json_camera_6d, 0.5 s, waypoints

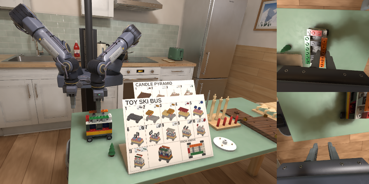R -363 72 918, -7 93 35, 28 35 -89, 30. L -207 93 854, -6 94 35, -27 -35 90, 15. Base. Camera 1298, 6 -94 -34
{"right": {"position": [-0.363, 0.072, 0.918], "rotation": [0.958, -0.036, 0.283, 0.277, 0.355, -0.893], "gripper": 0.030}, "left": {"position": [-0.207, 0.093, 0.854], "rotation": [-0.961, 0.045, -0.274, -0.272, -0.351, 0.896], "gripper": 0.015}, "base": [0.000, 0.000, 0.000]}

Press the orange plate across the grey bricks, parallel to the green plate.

{"right": {"position": [-0.363, 0.071, 0.918], "rotation": [0.958, -0.036, 0.283, 0.277, 0.354, -0.893], "gripper": 0.030}, "left": {"position": [-0.207, 0.099, 0.857], "rotation": [-0.961, 0.045, -0.274, -0.272, -0.351, 0.896], "gripper": 0.000}, "base": [0.000, 0.000, 0.000]}
